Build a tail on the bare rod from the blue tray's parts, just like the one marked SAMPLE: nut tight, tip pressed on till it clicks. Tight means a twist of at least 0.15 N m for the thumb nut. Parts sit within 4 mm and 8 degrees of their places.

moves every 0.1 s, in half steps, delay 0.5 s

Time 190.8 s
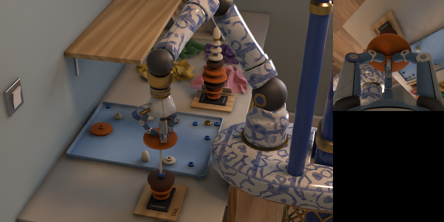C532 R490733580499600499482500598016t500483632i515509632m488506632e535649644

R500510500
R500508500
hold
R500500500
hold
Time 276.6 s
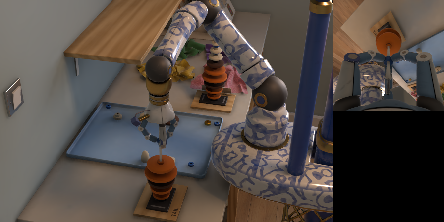C532 R489738579499600499482501598021t500481631i516507631m484509631e526658649

Rt500499501i501502501
hold
Ri501501501
hold
R500492500
R500476500
R501454498e511490499
R501426496e517484496
R500408497e519480493
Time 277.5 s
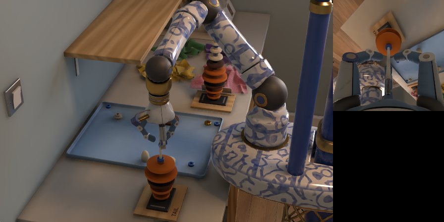C532 R489738579499600499482501598028t500478633i519511632m481511632e526658649

R499406502e521480492
R500424516e521486500
R505452537e525492520
R510480559e531500540
R514502578e536510559
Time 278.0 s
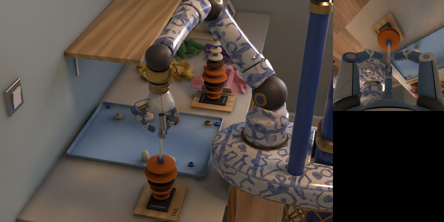C532 R489726579499600499482501598028t500478633i519511633m481511632e528655649

R514520587e538518566
R513532588e537524564
R513542583e534528562
R512548577e535530557
R513550573e535530552
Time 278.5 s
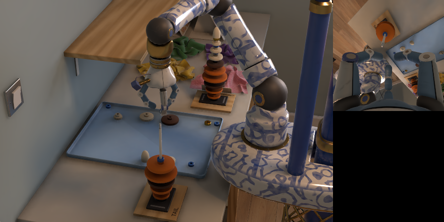C532 R491713590499600499482501598028t500478633i519511633m481511632e537653656

R513552573e534532549
R512554572e536532547
R512552572e538532544
R513552570e540534543
R513554573e539536540
